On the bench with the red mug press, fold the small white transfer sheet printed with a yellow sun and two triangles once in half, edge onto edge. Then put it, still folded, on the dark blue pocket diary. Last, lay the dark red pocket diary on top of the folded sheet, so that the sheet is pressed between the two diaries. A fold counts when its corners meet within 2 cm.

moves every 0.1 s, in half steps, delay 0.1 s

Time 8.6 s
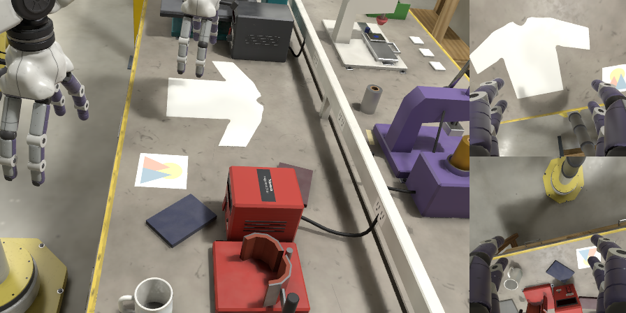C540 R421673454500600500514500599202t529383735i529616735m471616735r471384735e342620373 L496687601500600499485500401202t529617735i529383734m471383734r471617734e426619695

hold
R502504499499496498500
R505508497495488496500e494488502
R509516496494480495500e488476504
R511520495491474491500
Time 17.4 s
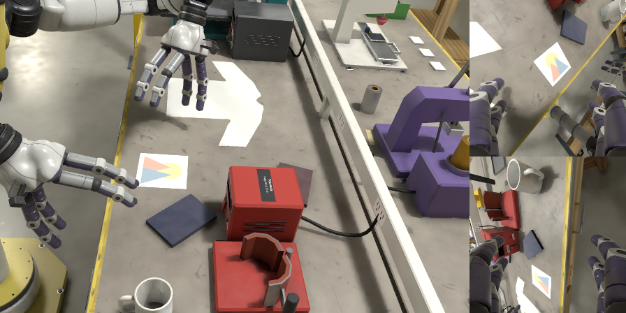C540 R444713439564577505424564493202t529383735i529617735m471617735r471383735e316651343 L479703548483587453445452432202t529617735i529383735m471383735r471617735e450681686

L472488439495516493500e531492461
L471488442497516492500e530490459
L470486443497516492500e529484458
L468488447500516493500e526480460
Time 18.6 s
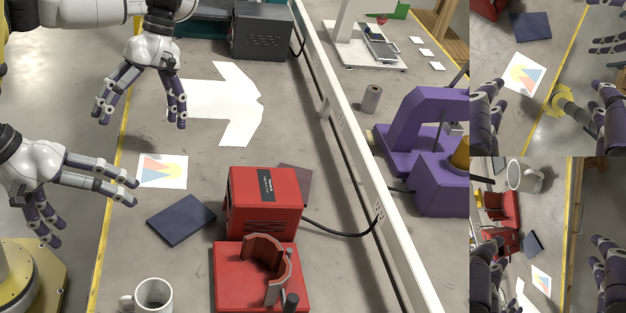C540 R445712438564576505424564493202t529383735i529617735m471617735r471383735e317649342 L460698516487593464415472456202t529617735i529383735m471383735r471617735e471665654

L474504474508514487500e512462462
L479496473507514485500e511452463
L476502480508514487500e508456463
L481496479507512485500e506452467
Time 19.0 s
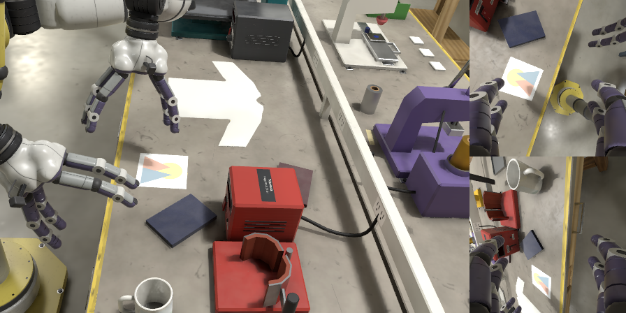C540 R444713438564577505424564493202t529383735i529617735m471617735r471383735e316651342 L456699511493595471409482463202t529617735i529383735m471383735r471617735e473659647

L481500484507512485500e504452468
L482502485507510485500e501452470
L486502488507510485500e500450468
L489500491508510487500e498454470
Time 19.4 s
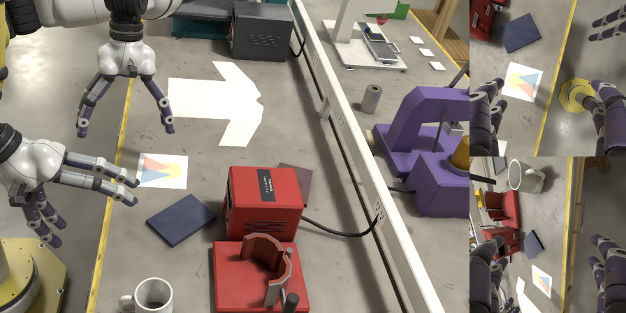C540 R444713438564577505424564493202t529383735i529617735m471617735r471383735e316651342 L453699508501597477405494470202t529617735i529383735m471383735r471617735e474649640

L490498490508510487500e497450471
L491500494510510486500e495452472
L494498495509508484500e493450473
L495498496509508484500e493452476
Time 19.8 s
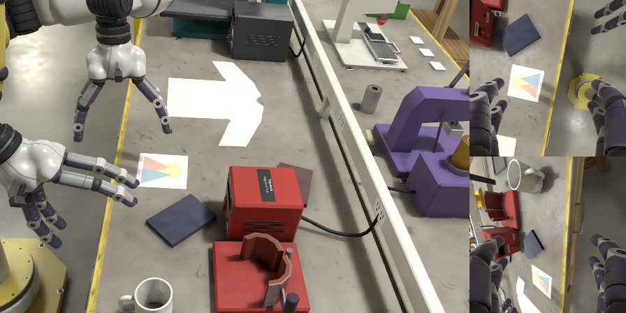C540 R444713438564577505424564493202t529383735i529617735m471617735r471383735e316651343 L451699507510598483403506477202t529617735i529383735m471383735r471617735e473639633

L496498498508508487500e491452477
L499498498508506487500e489454481
L500498500508506487500e488456479
L500498503508506487500e487458482
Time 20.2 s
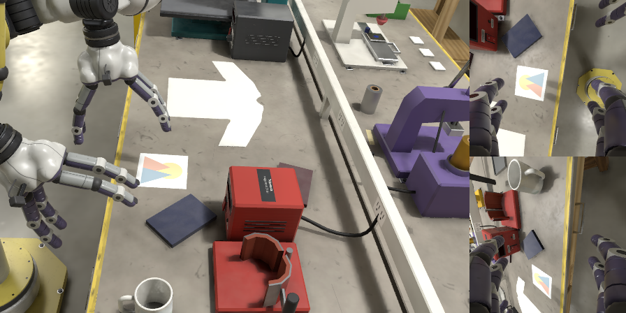C540 R444713438564577505424564493202t529383735i529617735m471617735r471383735e316651342 L451699506519597488403517483202t529617735i529383735m471383735r471617735e472628628

L502496503508506487500e487458482
L503496505506504488500e487460485
L503496505508504490500e487462485
L504494502508504490500e485464486
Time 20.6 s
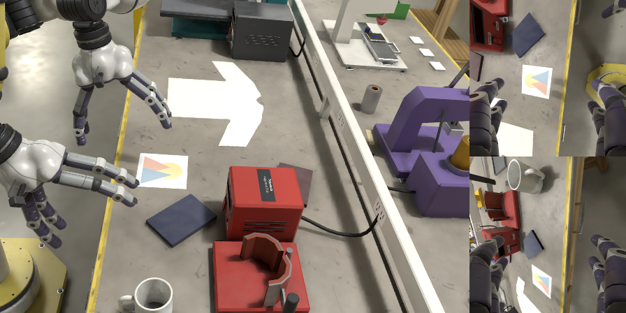C540 R444713438564577505424564493202t529383735i529617735m471617735r471383735e316651342 L452698507527596493404526488202t529617735i529383735m471383735r471617735e469620625

L505496504508502490500e485466486
L505496504506502491500e486470488
L506494505506502491500e488470489
L505496507506502491500e487472492
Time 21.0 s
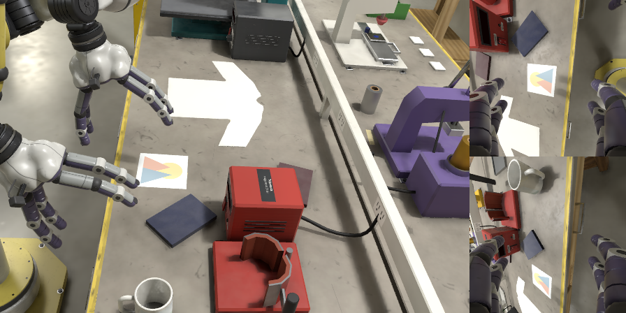C540 R444713438564577505424564493202t529383735i529617735m471617735r471383735e316651342 L453697508534594497406533492202t529617735i529383735m471383735r471617735e466613622

L503496505504502492500
L503496505504502492500e490476492
L506496505504502492500
L505494504504502495500e488478494
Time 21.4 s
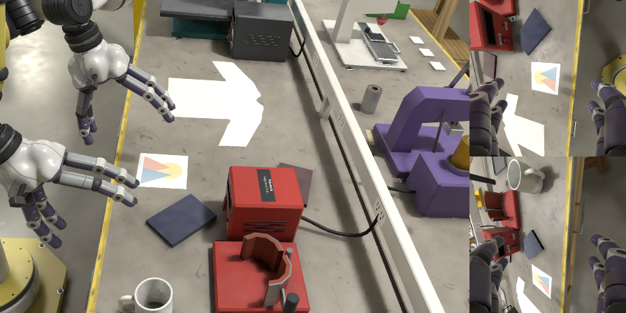C540 R444713438564577505424564493202t529383735i529617735m471617735r471383735e316651342 L455696510540592499408540495202t529617735i529383735m471383735r471617735e463607619

L503498505502500496500
L505496504502500496500
L502496503502502496500e492486496
hold
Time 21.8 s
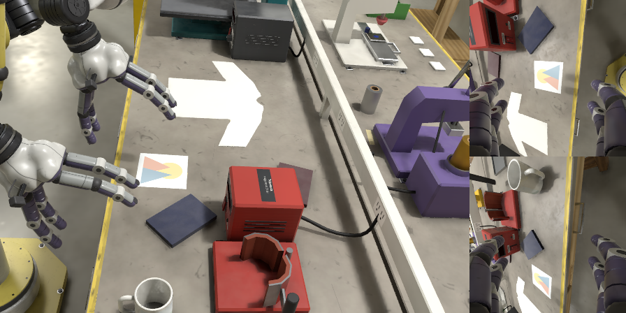C540 R444713438564577505424564493202t529383735i529617735m471617735r471383735e316651342 L456696511542591501409542496202t529617735i529383735m471383735r471617735e462605619

L501498502502500499500
L503500500502500499500
hold
hold
